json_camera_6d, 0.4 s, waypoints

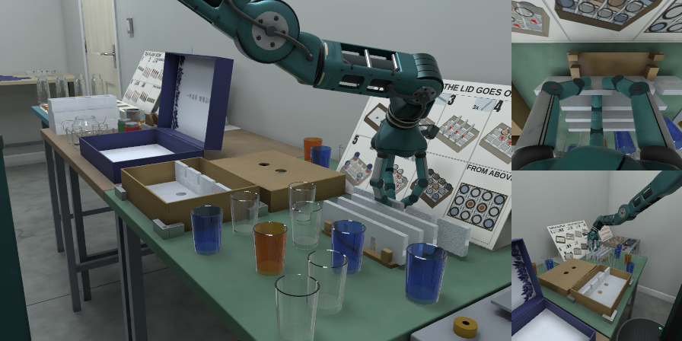R 262 55 902, 1 96 28, 4 28 -96, 20, tips 0 -19 153, 16 9 152, -16 9 152. Base. Camera 363, 0 -96 -28
{"arm": {"position": [0.262, 0.055, 0.902], "rotation": [0.999, -0.017, 0.037, 0.041, 0.281, -0.959], "gripper": 0.020, "thumb": [0.000, -0.019, 0.153], "index": [0.016, 0.009, 0.152], "middle": [-0.016, 0.009, 0.152]}, "base": [0.000, 0.000, 0.000]}

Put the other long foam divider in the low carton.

{"arm": {"position": [0.262, 0.054, 0.902], "rotation": [0.999, -0.011, 0.048, 0.050, 0.281, -0.958], "gripper": 0.013, "thumb": [0.000, -0.014, 0.152], "index": [0.013, 0.007, 0.152], "middle": [-0.013, 0.007, 0.152]}, "base": [0.000, 0.000, 0.001]}
